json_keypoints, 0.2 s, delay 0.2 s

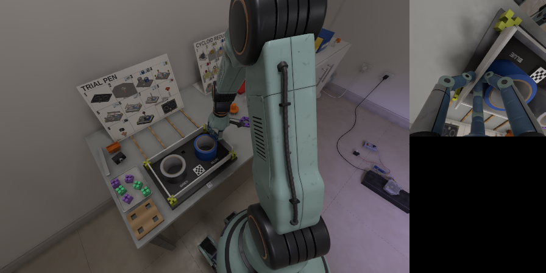R 363 -179 82, 1 3 -100, -2 100 3, 2, tips 0 -12 147, 6 4 146, -6 4 146. Base. Camera 30 163 710, 46 -38 -80, -63 -78 0
{"arm": {"points": [361.5, -183.1, 202.3, 363.1, -190.3, 82.0, 362.7, -168.3, 82.7], "thumb": [0.0, -12.4, 146.7], "index": [6.4, 3.8, 145.5], "middle": [-6.2, 3.5, 145.8]}, "base": [0.0, 0.0, 0.000]}

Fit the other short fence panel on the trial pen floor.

{"arm": {"points": [357.8, -182.7, 198.6, 361.5, -191.1, 78.3, 361.2, -167.1, 79.0], "thumb": [0.0, 7.3, 135.2], "index": [-1.6, -10.1, 137.5], "middle": [3.0, -11.3, 136.7]}, "base": [-0.1, 0.1, 0.000]}
